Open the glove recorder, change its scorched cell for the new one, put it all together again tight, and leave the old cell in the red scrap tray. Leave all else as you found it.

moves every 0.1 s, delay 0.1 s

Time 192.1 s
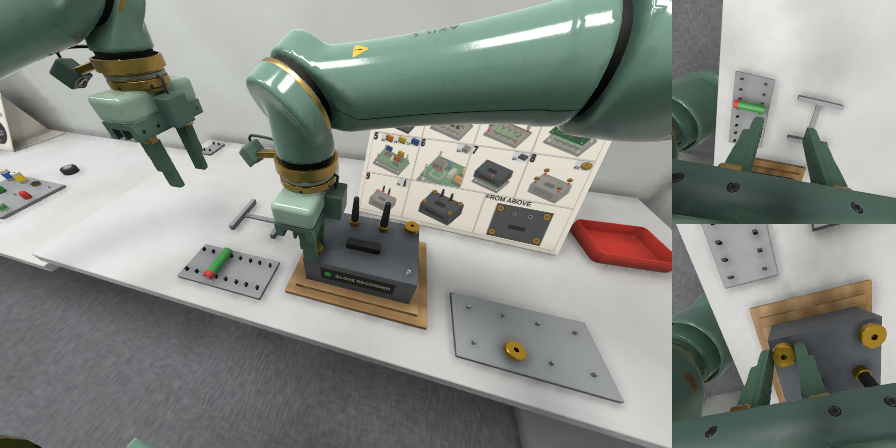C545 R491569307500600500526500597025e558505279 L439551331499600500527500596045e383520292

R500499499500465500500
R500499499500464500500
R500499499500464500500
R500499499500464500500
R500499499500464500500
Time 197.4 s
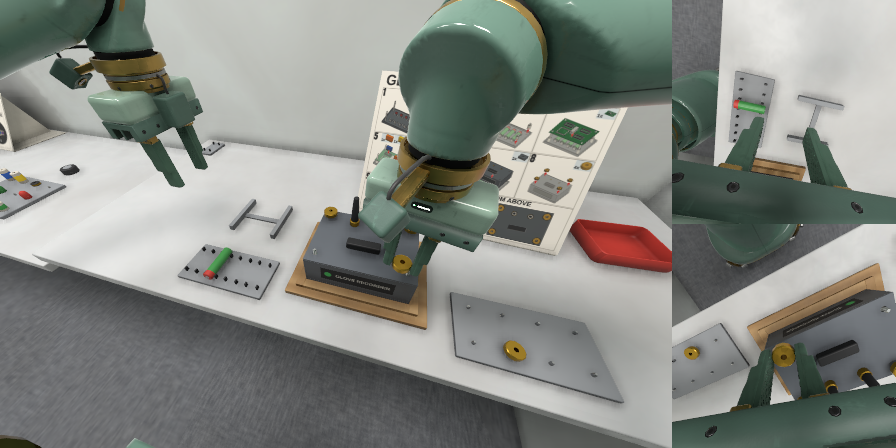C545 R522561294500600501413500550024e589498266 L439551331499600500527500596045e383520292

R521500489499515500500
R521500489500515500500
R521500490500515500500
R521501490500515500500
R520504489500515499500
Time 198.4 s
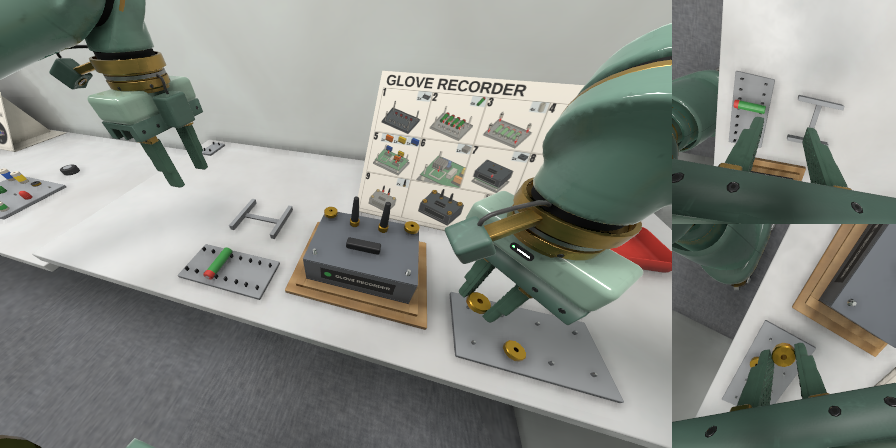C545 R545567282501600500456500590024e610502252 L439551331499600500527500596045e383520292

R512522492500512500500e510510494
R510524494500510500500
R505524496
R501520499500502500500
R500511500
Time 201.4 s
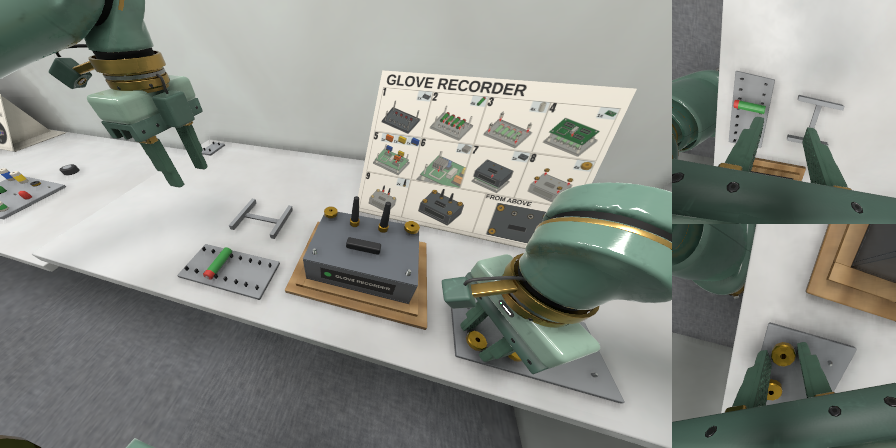C545 R551586279500600500475500597038e616513252 L439551331499600500527500596045e383520292

hold
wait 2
R500493499
R500486499
R499479500
R499473503500502500500
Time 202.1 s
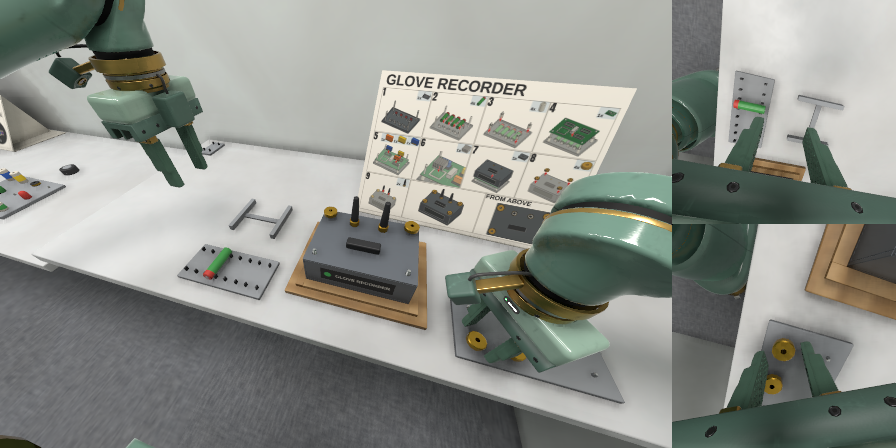C545 R551583279500600500475500597037e616511251 L439551331499600500527500596045e383520292

R497474509500507500500
R496478514500511500500
R495481518500513499500
R495483519500514500500
R495483520500514500500
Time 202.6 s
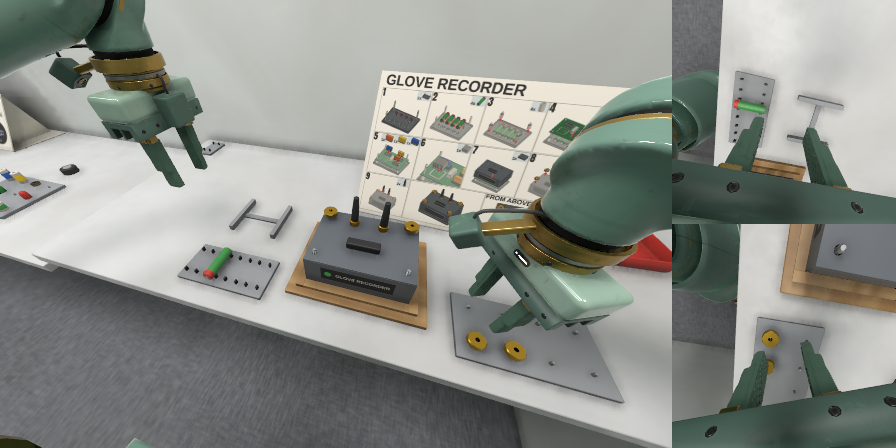C545 R549570286501600500493501600037e611505252 L439551331499600500527500596045e383520292

R495483520500514500500
R494484520501515500500
R494486521501515500500
R491490521500514500500
R489495520500514500500
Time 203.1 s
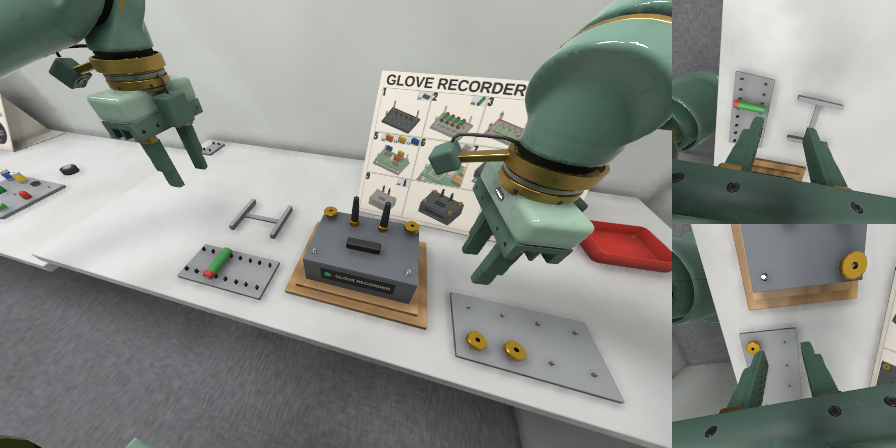C545 R546561297500600499521500598037e604501257 L439551331499600500527500596045e383520292

R488498519501515500500
R488498519501515500500
R488498519500514500500
R488498519500514500500
R488498520501514500500
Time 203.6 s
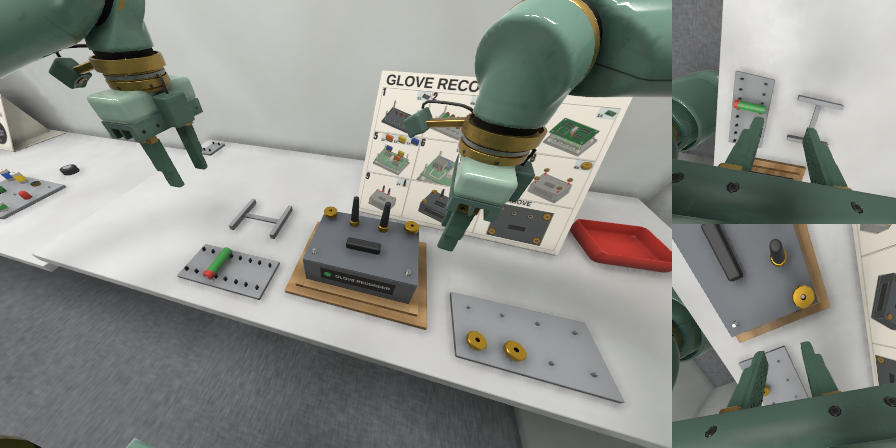C545 R539560308500600499547501588037e595501265 L439551331499600500527500596045e383520292

R488498520501514500500
R489500519501514500500
R491504516501513500500
R495514510501510500500
R498523504500506500500
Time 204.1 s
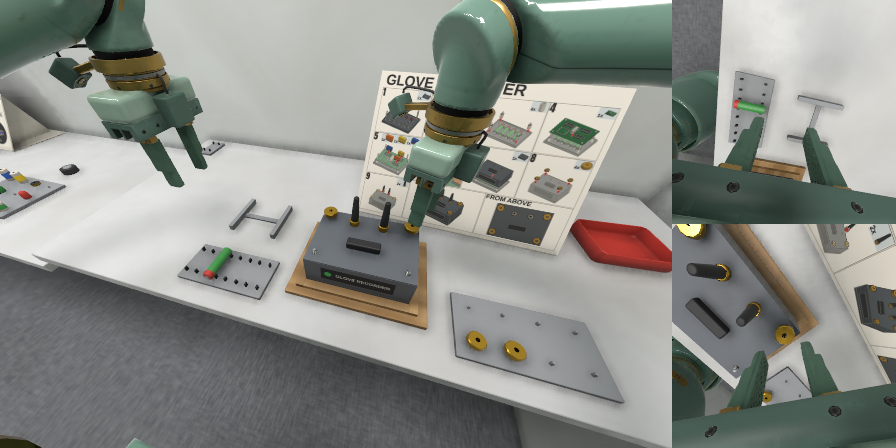C545 R534561318500600499567501574037e588502270 L439551331499600500527500596045e383520292

R500521500
R500515499
R500507499501500500500
hold
hold
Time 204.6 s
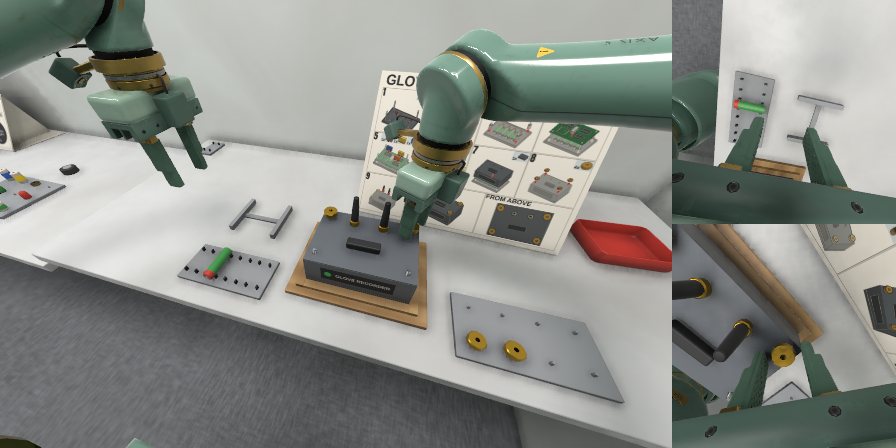C545 R533570319500600499571500570037e588508273 L439551331499600500527500596045e383520292

R499500500500500500495
hold
R499500500
hold
hold
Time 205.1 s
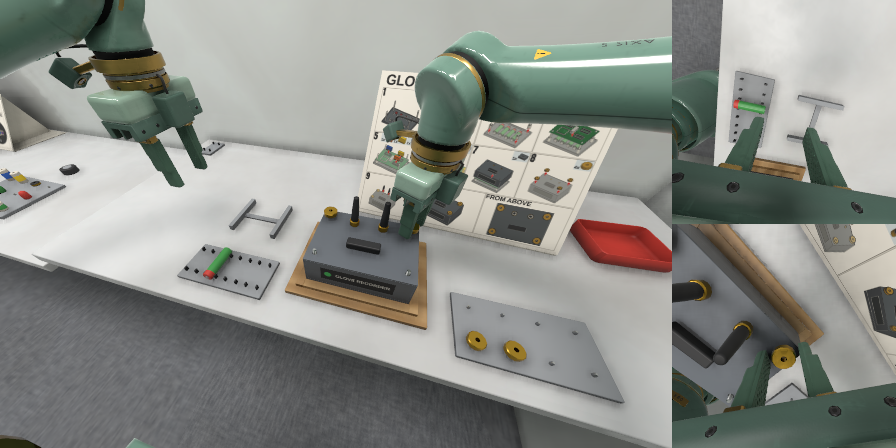C545 R533570319500600499571500570032e588508273 L439551331499600500527500596045e383520292

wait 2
R500499499500500500496
hold
R500500500500500500496
R500500500
R500500500500500500496
hold
R500499499500500500496
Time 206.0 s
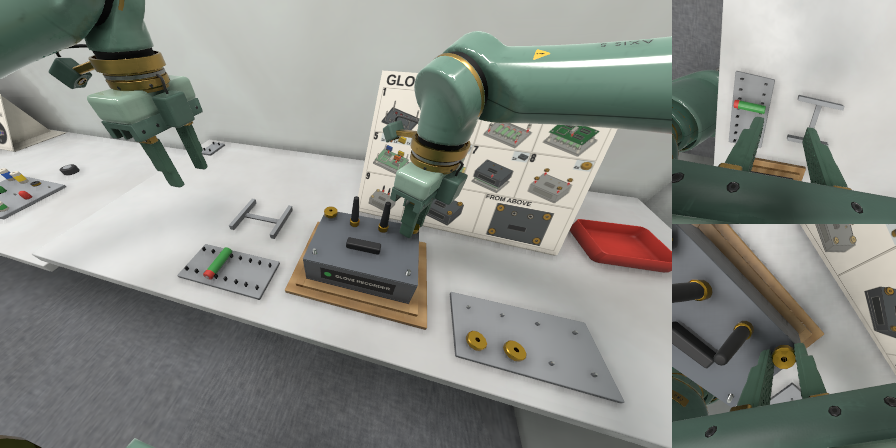C545 R533570319500600499571501570024e587508273 L439551331499600500527500596045e383520292

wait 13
R500499500500497500500
R500499500500491500500
R500499499501486500500
R500499499501485500500
R501499499500485500506
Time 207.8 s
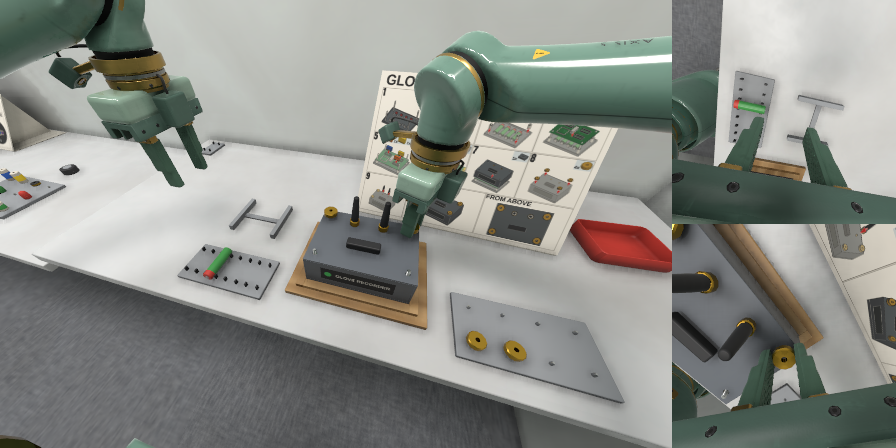C545 R533570319500600499562500579023e588508273 L439551331499600500527500596045e383520292

R500499500500485500500
R500499500500485500500
R500499500500485500500
R500499499500485500500
R500499499500485500500
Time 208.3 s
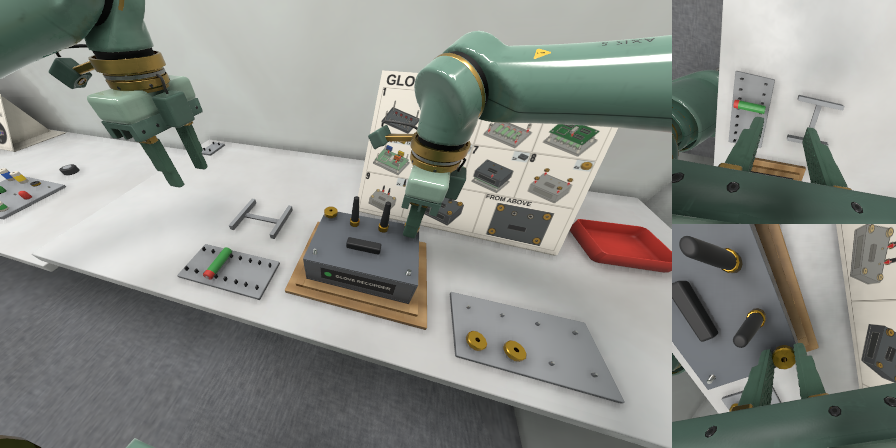C545 R533570319500600500534500594023e587507273 L439551331499600500527500596045e383520292

R500499499500485500500
R500499499500485500500
R500499499500485500500
R500499499500485500500
R500499499500485500500
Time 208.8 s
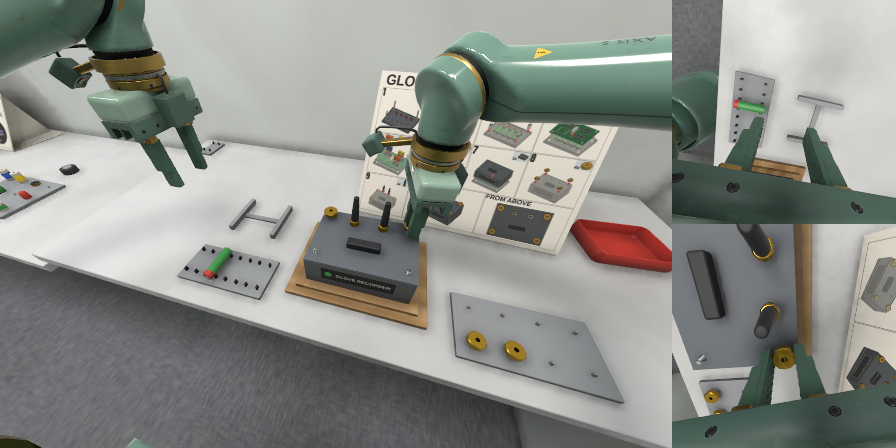C545 R533570319500600500506500600023e587507272 L439551331499600500527500596045e383520292

R500499499500485500500
R500499499500485500500
R500499500500485500500
R500499500500489500500
R500499500500495500500
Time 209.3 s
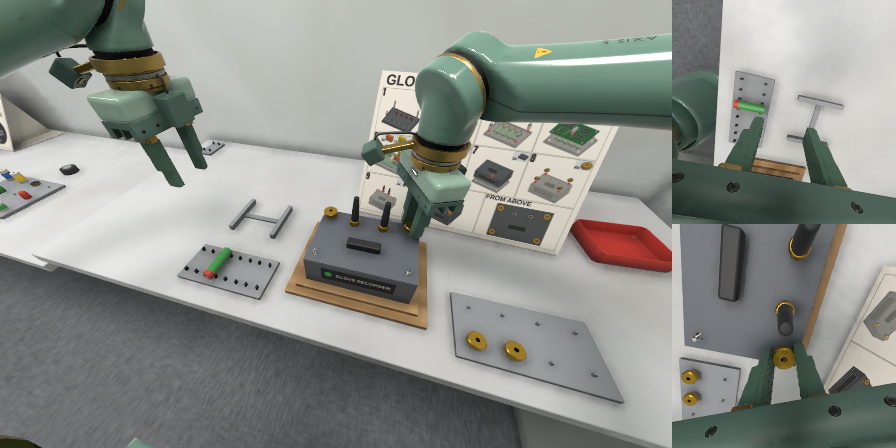C545 R533570319500600500477500597023e587507272 L439551331499600500527500596045e383520292

hold
hold
R500499500500498500500
R500499499500485500500
R500499499500472500500
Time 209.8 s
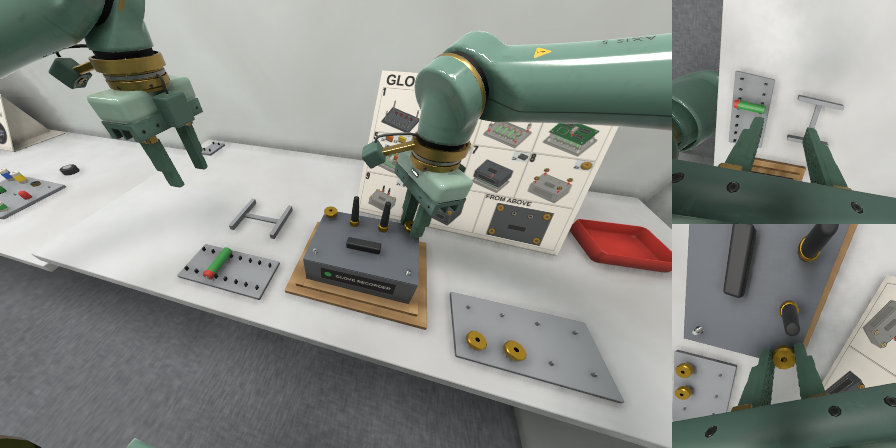C545 R533570319500600500473500596023e587507272 L439551331499600500527500596045e383520292

R500499499500466500500
R500499499500465500500
R500499500500465500500
R500499500500465500500
R500499500500465500500
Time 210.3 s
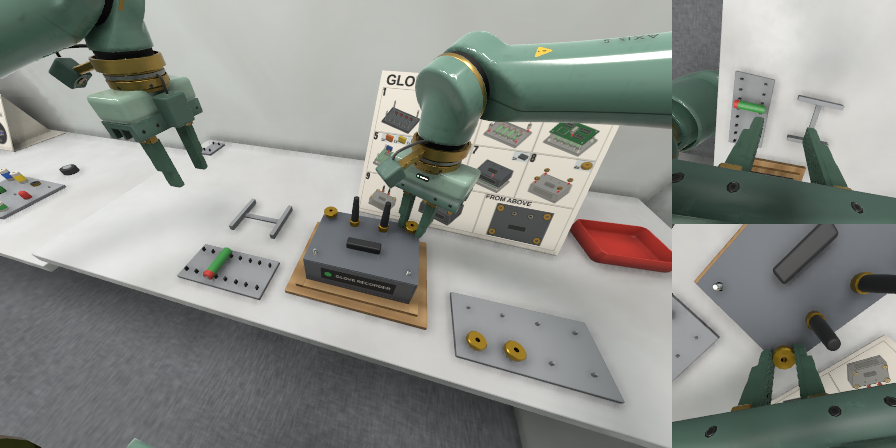C545 R533570319500600500418500558023e587506272 L439551331499600500527500596045e383520292

R500499500500465500500
R500499500500467500500
R499499500500480500500
R499499500500493500500
hold
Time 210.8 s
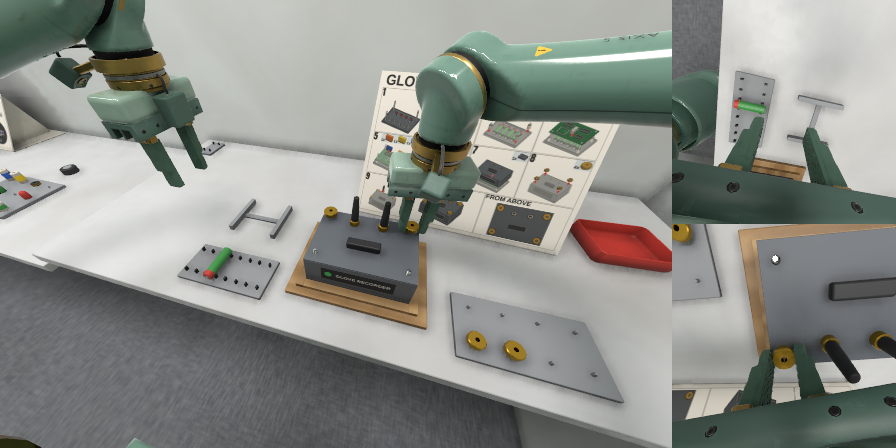C545 R533570319500600500401500510023e587506272 L439551331499600500527500596045e383520292

hold
R500499500500500500500
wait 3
R499498500
hold
R500499499500500500500
hold
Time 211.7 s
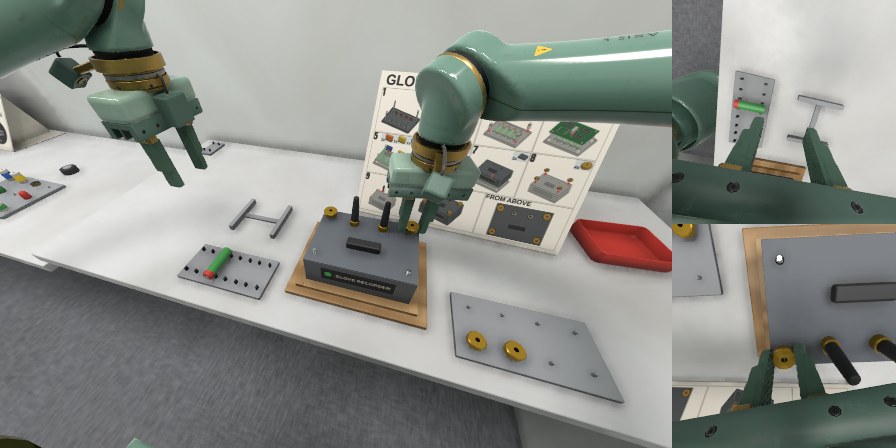C545 R532570319500600500400500508023e587506272 L439551331499600500527500596045e383520292

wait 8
R500499499500501500500
hold
hold
hold
hold
hold
hold
R500499499500500500515
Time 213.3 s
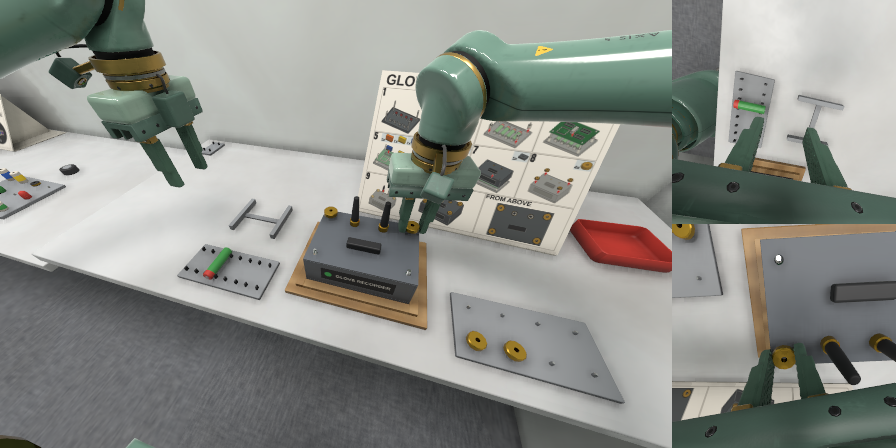C545 R533570319500600500400500509023e587506272 L439551331499600500527500596045e383520292

hold
hold
hold
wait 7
R500500500500505500500
R500500500500517500500
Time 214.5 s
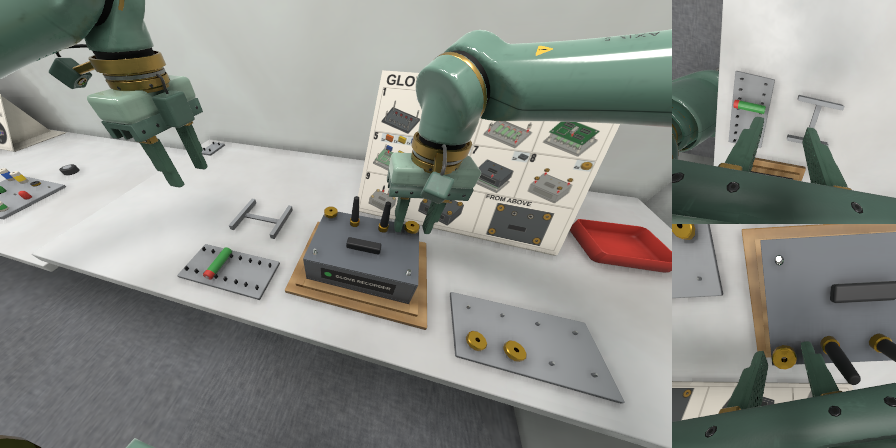C545 R533570319500600500401500512038e587506272 L439551331499600500527500596045e383520292

R500499500500526500500
R500499499500529500500
R500499499500530500500
R500500499500530500500
R500500500500530500500
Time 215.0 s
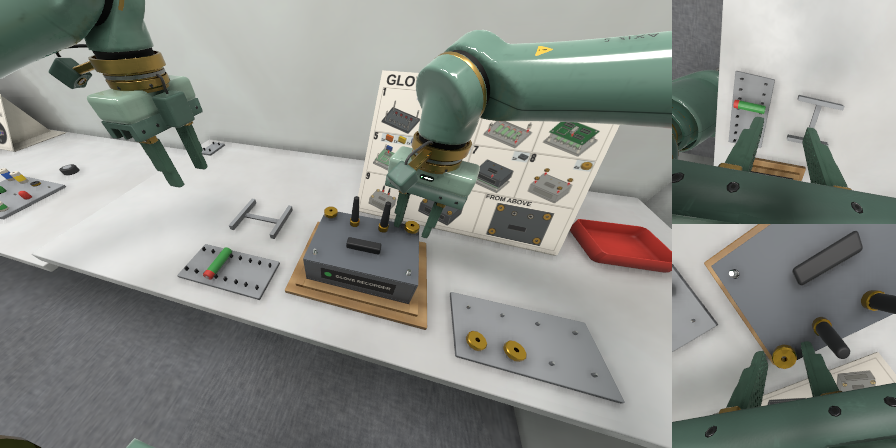C545 R533570319500600500418500557038e587506272 L439551331499600500527500596045e383520292

R500500500501530500500
R500499499501530500500
R500499499500530500500
R500499500500530500500
R500500500500530500500
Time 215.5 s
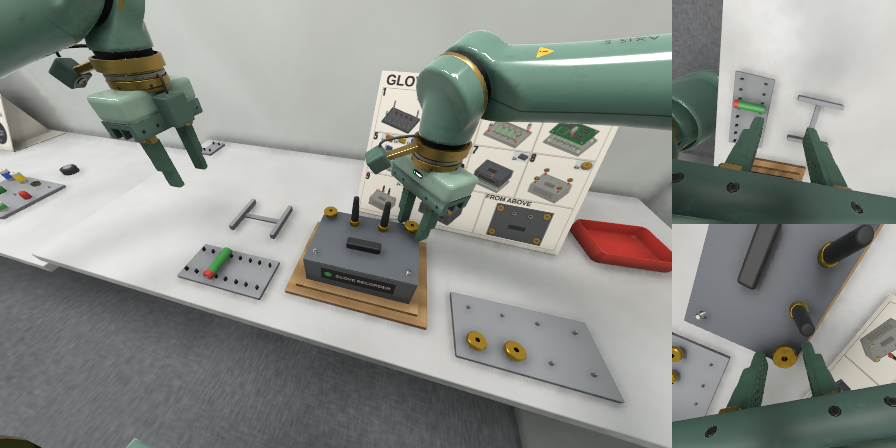C545 R533570319500600500463500593038e588507272 L439551331499600500527500596045e383520292

R500500500500530500500
R500499500500530500500
R499499499500530500500
R499499499500530500500
R500499499501530500500
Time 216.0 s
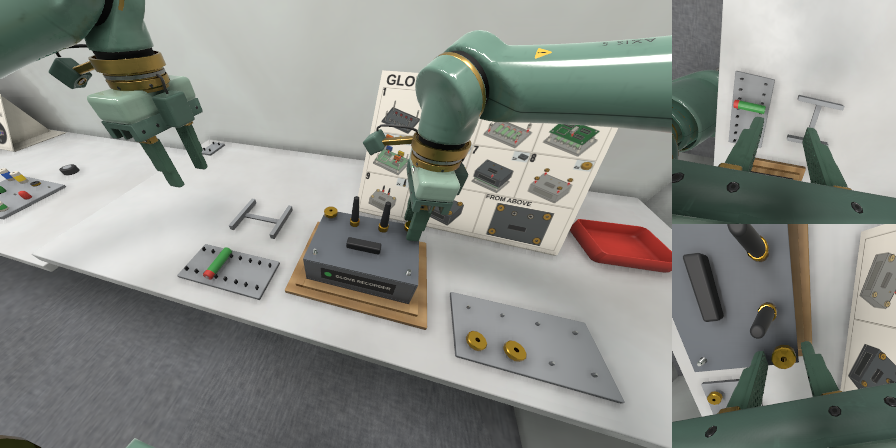C545 R533570319500600499521501598038e588508273 L439551331499600500527500596045e383520292

R501500499501530500500
R501500499500530500500
R500499500500530500500
R499499500500530500500
R500499499500530500500
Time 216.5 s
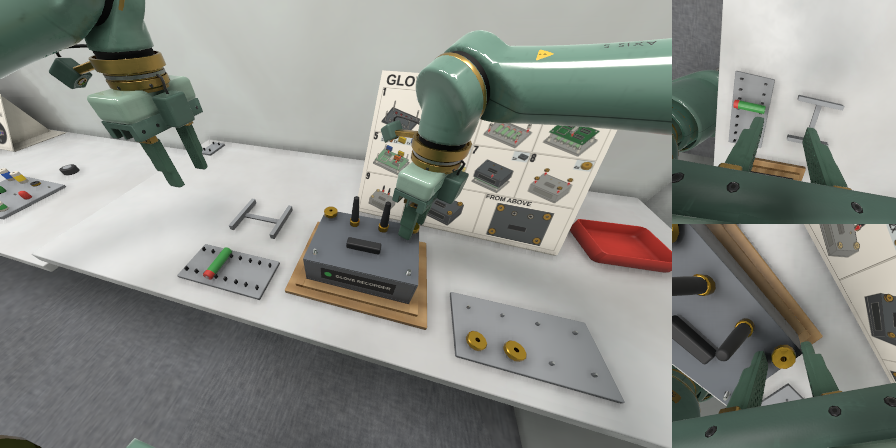C545 R533570319500600500571500570038e588508273 L439551331499600500527500596045e383520292

R500500499500530500500
R500500499500530500500
R500499499500529500500
R500499499500529500500
R500500499500530500500
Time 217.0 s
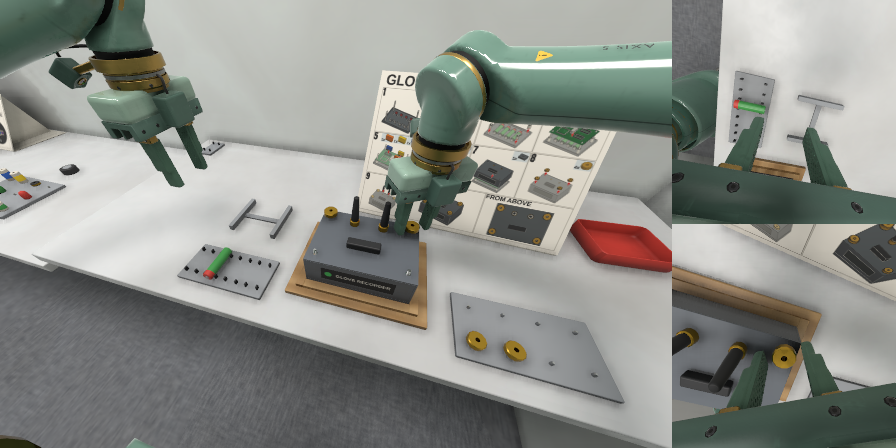C545 R533570319500600500598500520038e588509273 L439551331499600500527500596045e383520292

R501500500500526500500
R501499500500513500500
hold
hold
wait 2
R499499499
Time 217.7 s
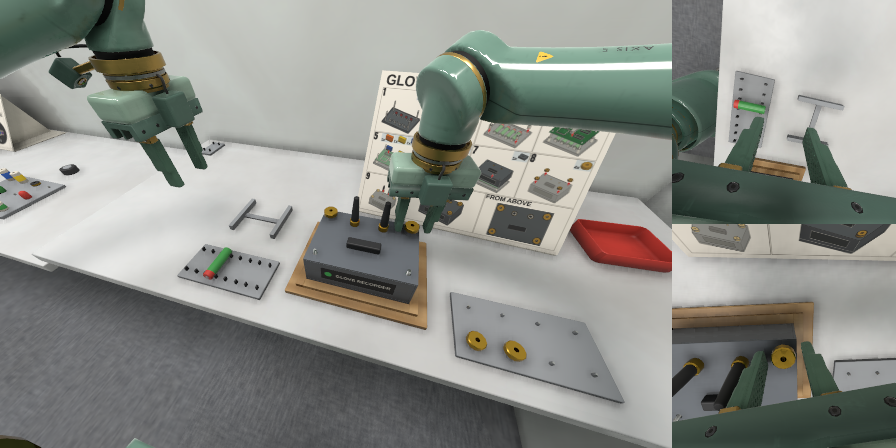C545 R533570319500600499600500491038e589510273 L439551331499600500527500596045e383520292

hold
hold
hold
R500500499500501500496
hold
R500500500500500500496
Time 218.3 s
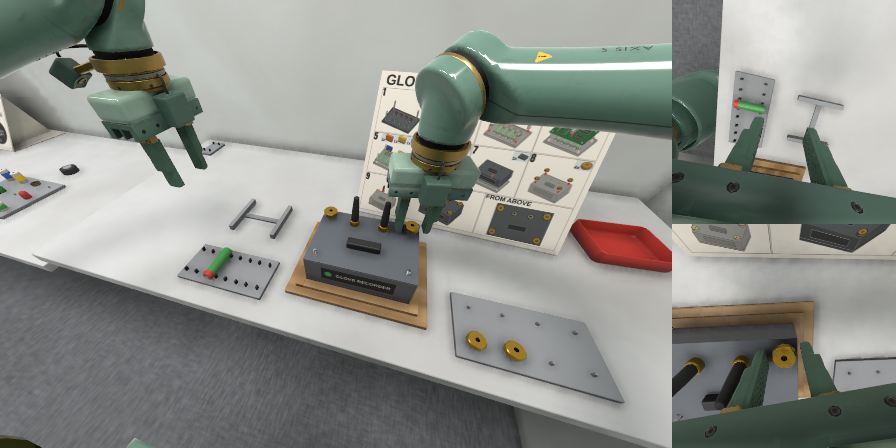C545 R533570319500600499600500491034e588510273 L439551331499600500527500596045e383520292

R500499500500500500496
R500499499500500500496
R500499499501500500496
R500499499501500500496
R500499500500500500496
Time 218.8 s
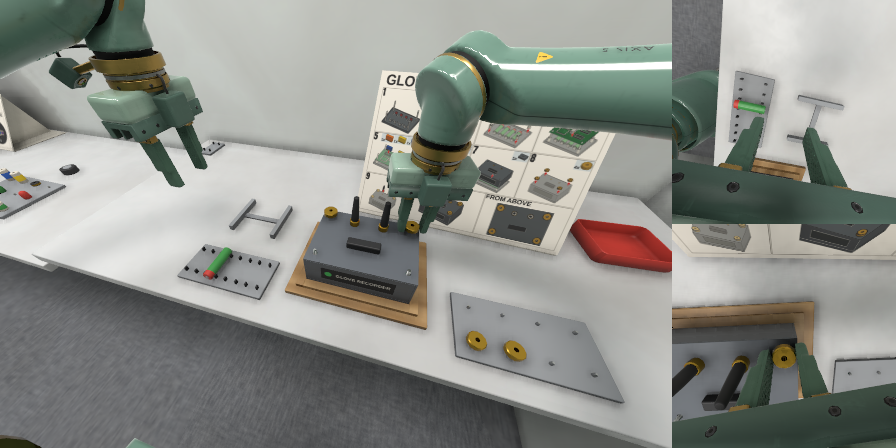C545 R533570319500600500600500491024e589510273 L439551331499600500527500596045e383520292

R500500500500500500496
hold
R500500500500500500496
hold
hold
R500499499
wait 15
R500499499500494500500
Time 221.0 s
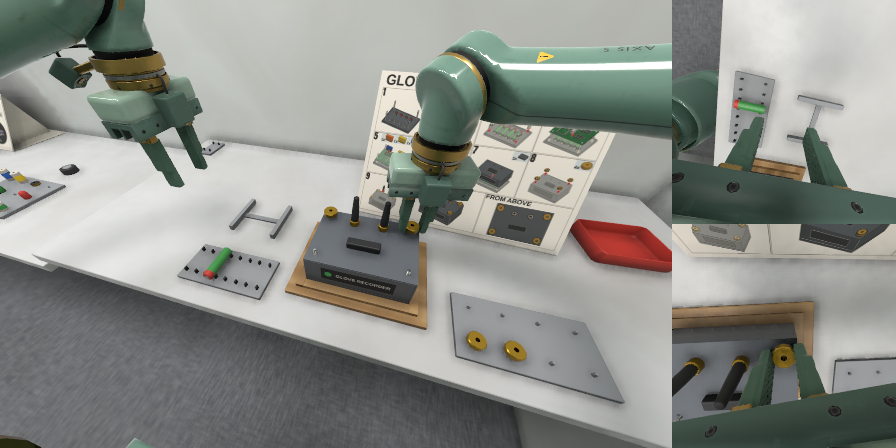C545 R533570319500600500600500491023e589510273 L439551331499600500527500596045e383520292

R500499499500478500500
R500499499500466500500
R500499500500462500500
R500499500500461500500
R500499500500461500500
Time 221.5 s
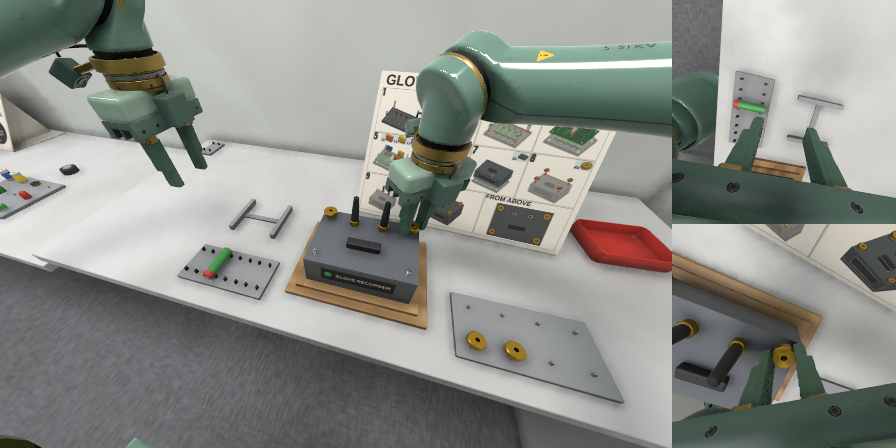C545 R533570319500600500591500542023e588509273 L439551331499600500527500596045e383520292

R500499499500461500500
R500499499500461500500
R500499499500462500500
R500499499500462500500
R500499499500461500500
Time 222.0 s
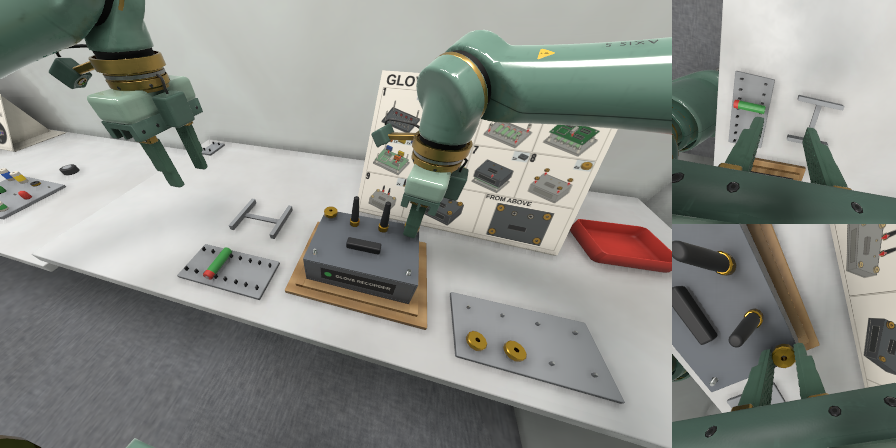C545 R533570319500600500539500592023e588508273 L439551331499600500527500596045e383520292

R500499500500461500500
R500499500500461500500
R500499500500461500500
R500499499500461500500
R500499499500462500500
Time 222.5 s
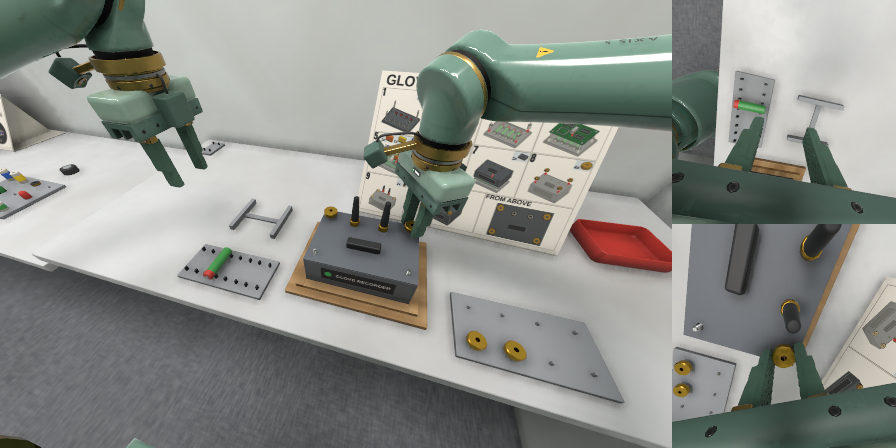C545 R533570320500600500465500594023e588507272 L439551331499600500527500596045e383520292

R500499499500462500500
R500499499500461500500
R500499499500461500500
R500499499500461500500
R500499499500461500500
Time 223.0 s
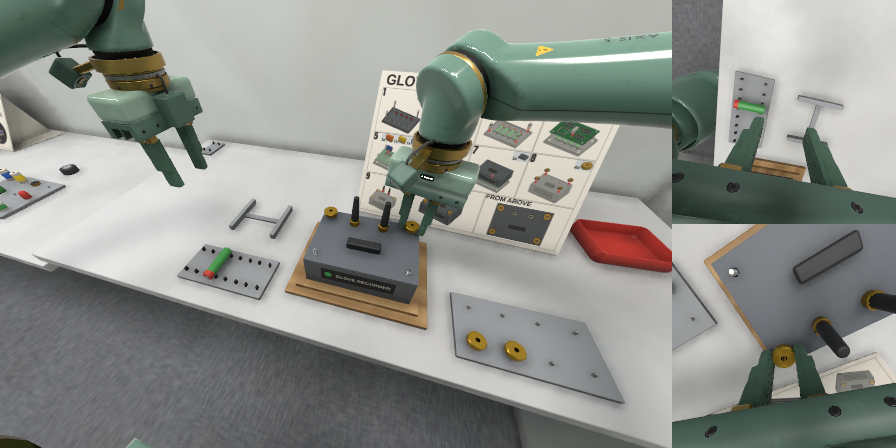C545 R533570320500600500408500538023e587506272 L439551331499600500527500596045e383520292

R500499499500468500500
R500499499500483500500
hold
hold
R500499499500500500500
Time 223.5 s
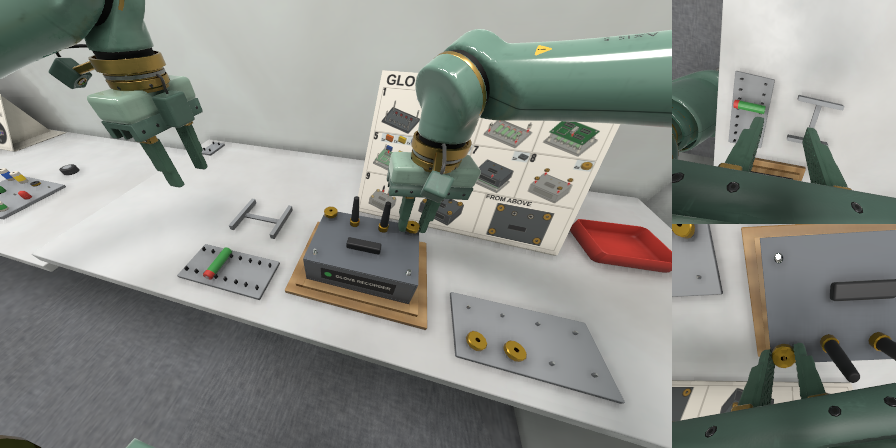C545 R533570320500600500400500509023e587506272 L439551331499600500527500596045e383520292

hold
hold
R500498499
hold
R500499499
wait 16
R500499499500500500515
hold
hold
hold
hold
hold
hold
hold
hold
hold
hold
R500500500500504500500
R500500500500515500500
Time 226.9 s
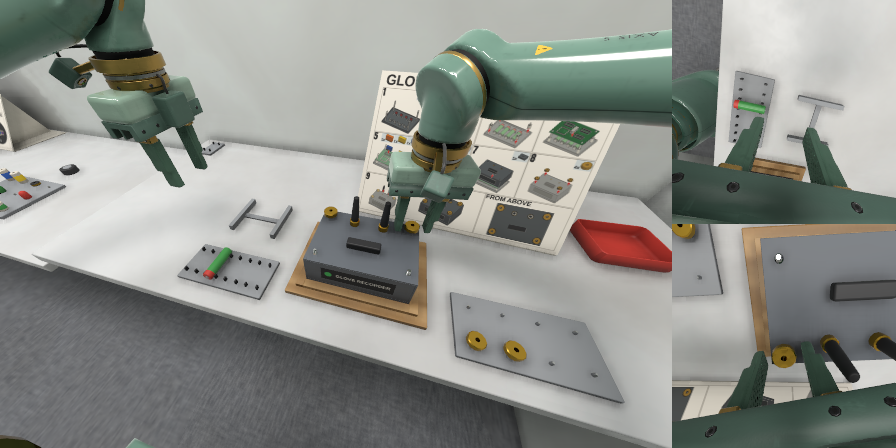C545 R533570320500600500400500509038e587506272 L439551331499600500527500596045e383520292

R500499499500526500500
R500499499500530500500
R500500499500530500500
R500500499501530500500
R499499499501530500500
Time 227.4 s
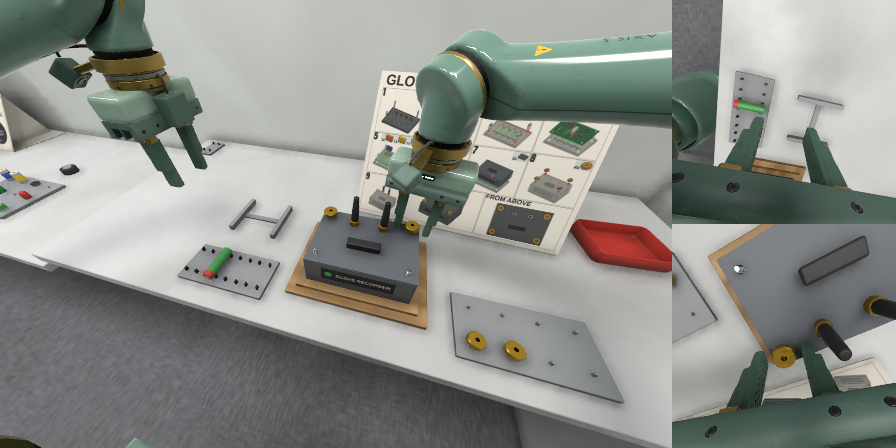C545 R533570320500600500414500552038e587507272 L439551331499600500527500596045e383520292

R499499500500530500500
R500499500500530500500
R500500499500530500500
R500499499500530500500
R500499499500530500500
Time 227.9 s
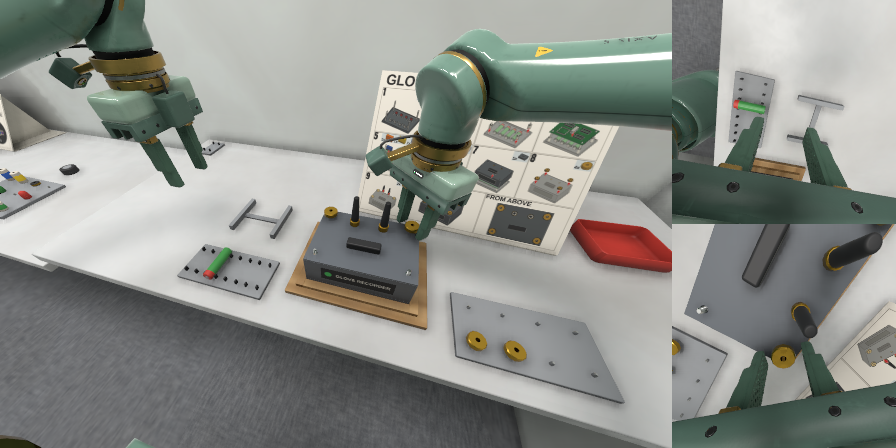C545 R533570319501600500462500593038e587507273 L439551331499600500527500596045e383520292

R500499499500530500500
R500500500500529500500
R500500500501529500500
R500499499501530500500
R500499499500530500500
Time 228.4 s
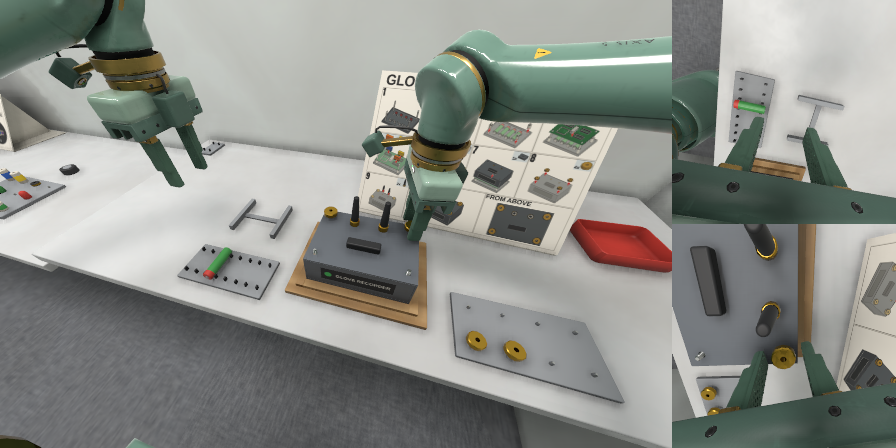C545 R533570320500600500513500599038e588508273 L439551331499600500527500596045e383520292

R500499499500530500500
R500500499500530500500
R500500500500530500500
R501499500500530500500
R500499499500530500500
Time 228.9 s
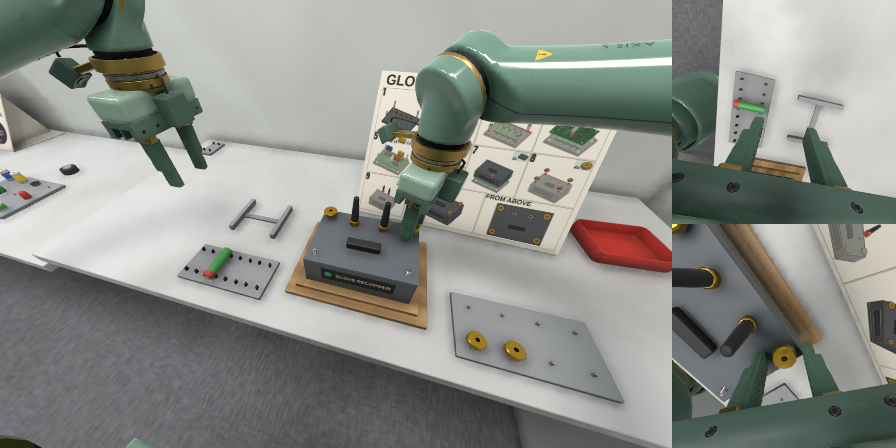C545 R533570319500600500566500575038e588509273 L439551331499600500527500596045e383520292

R500499499500530500500
R500500499500530500500
R500500499501530500500
R500499499501530500500
R500499500500530500500
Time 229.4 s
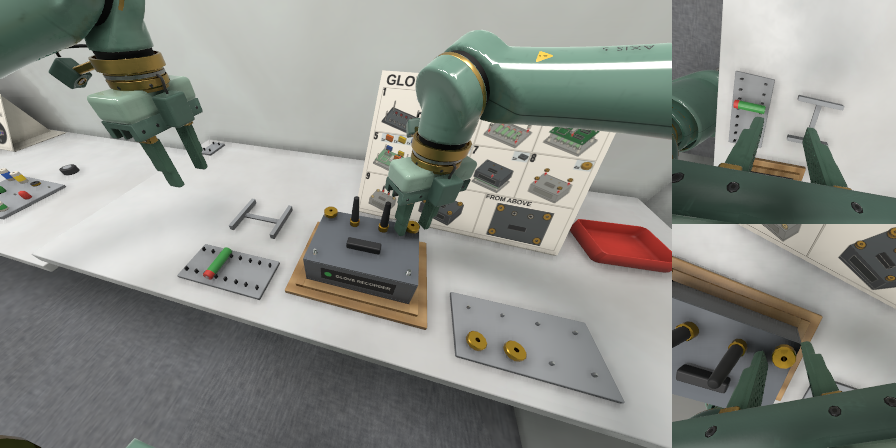C545 R533570319500600500596500527038e589510273 L439551331499600500527500596045e383520292

R500499500500526500500
R500500499500514500500
R500500499500504500500
hold
hold
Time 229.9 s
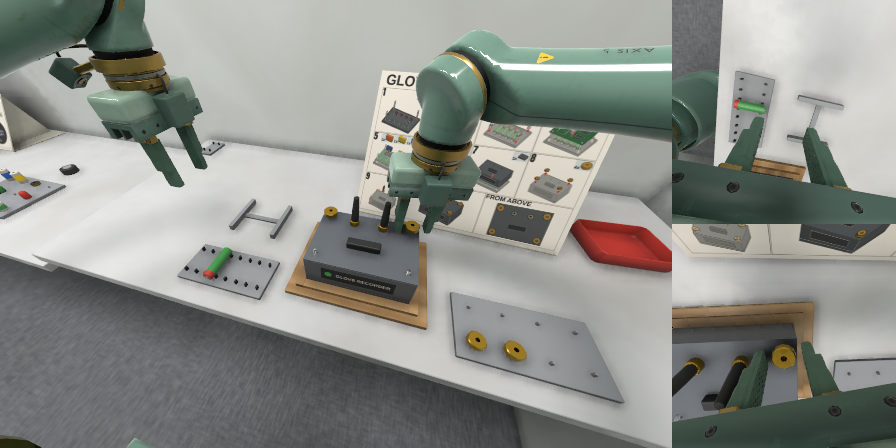C545 R533570319500600500600500491038e589511273 L439551331499600500527500596045e383520292

R500499499
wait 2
R500499499500500500496
hold
R500500499500500500496
hold
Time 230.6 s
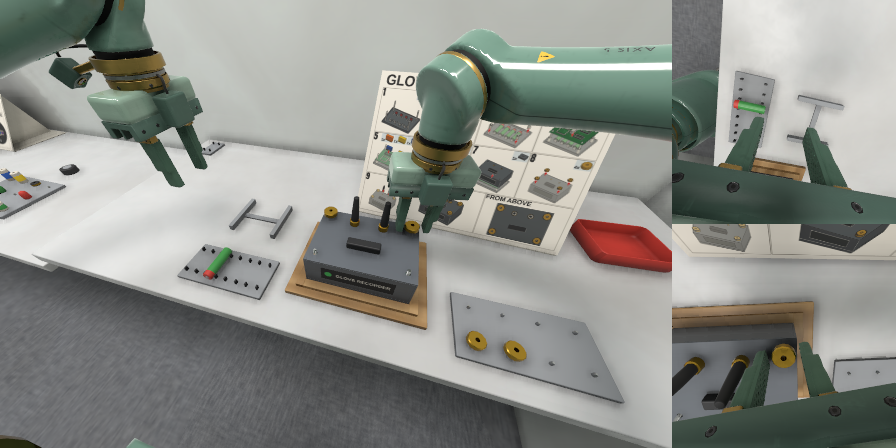C545 R533570319500600500600500491030e589510273 L439551331499600500527500596045e383520292

R500499500500500500496
R500499500
R499499499500500500496
hold
R500500499500500500496
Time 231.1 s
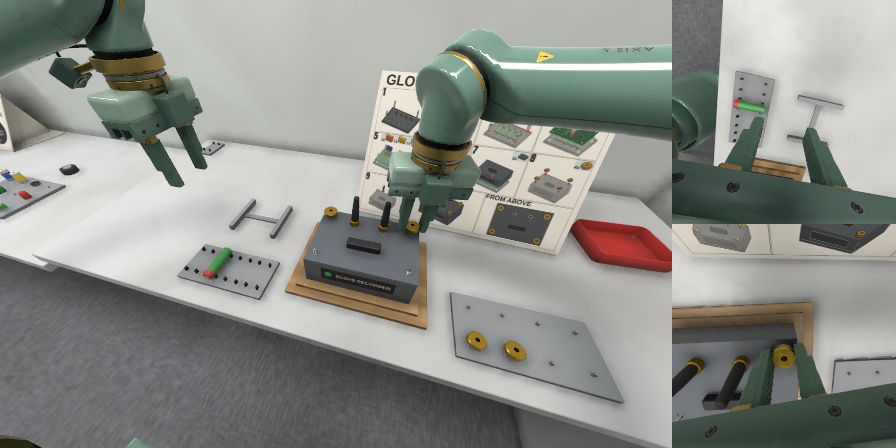C545 R533570319500600500600500491023e589510273 L439551331499600500527500596045e383520292

hold
hold
hold
hold
hold
hold
R500499499
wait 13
R500499499500495500500
R500499499500480500500
R500499499500467500500
R500499499500462500500
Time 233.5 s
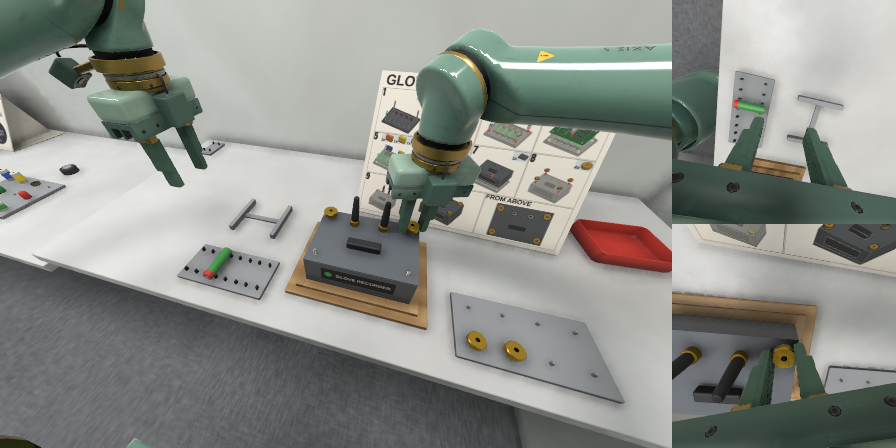C545 R533570319500600500599500512023e589510273 L439551331499600500527500596045e383520292

R500499499500461500500
R500499500500461500500
R500499500500461500500
R500499499500462500500
R500499499500462500500
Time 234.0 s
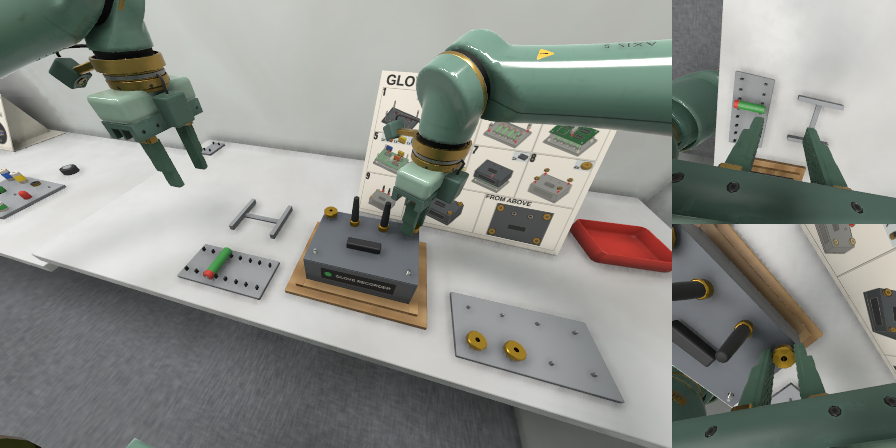C545 R533570319500600500559500581023e588509273 L439551331499600500527500596045e383520292

R500499499500461500500
R500499499500461500500
R500499500500461500500
R500499500500461500500
R500499499500461500500
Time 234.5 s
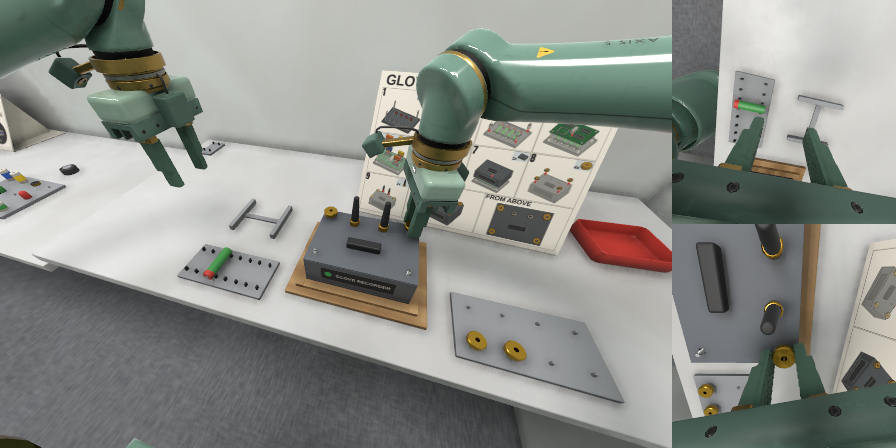C545 R533570319500600500496500600023e588508273 L439551331499600500527500596045e383520292

R500499499500461500500
R500499499500461500500
R500499499500461500500
R500499500500462500500
R500499500500462500500
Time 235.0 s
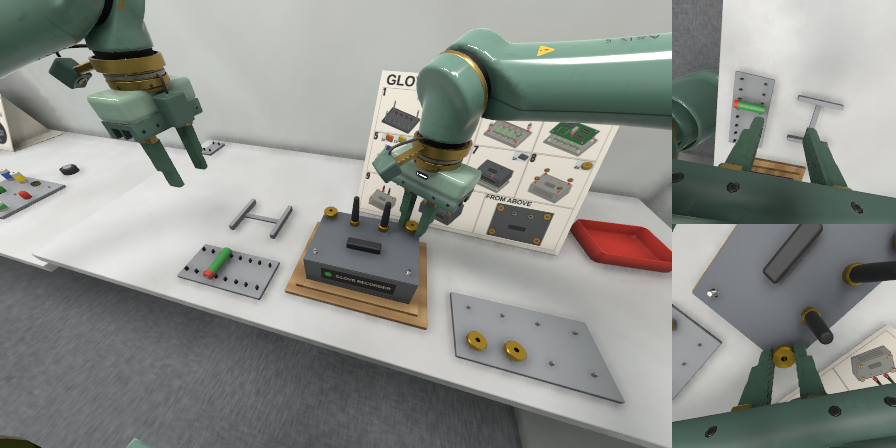C545 R533570320500600500424500565023e588507272 L439551331499600500527500596045e383520292

R500499500500461500500
R500499499500461500500
R500499499500466500500
R500499499500481500500
hold
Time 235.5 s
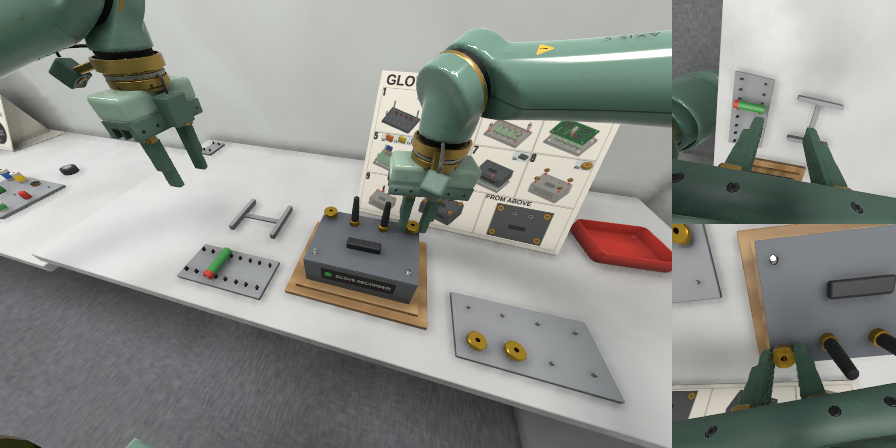C545 R533570319500600500400500509023e587506272 L439551331499600500527500596045e383520292

hold
R500499499500500500500
hold
hold
R500498499
hold
hold
R500499499
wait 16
R500499499500500500515
hold
hold
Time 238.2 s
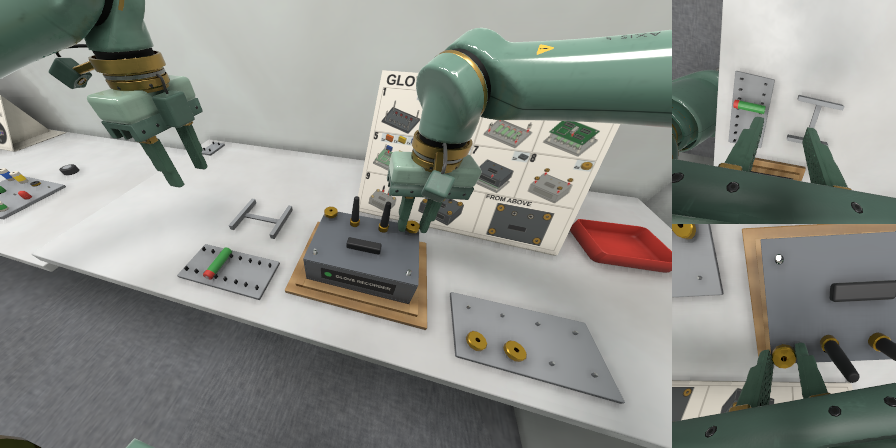C545 R533570319500600500400500509038e587506272 L439551331499600500527500596045e383520292

hold
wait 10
R500500500500507500500
R500500500500519500500
R500499499500527500500
R500499499500530500500
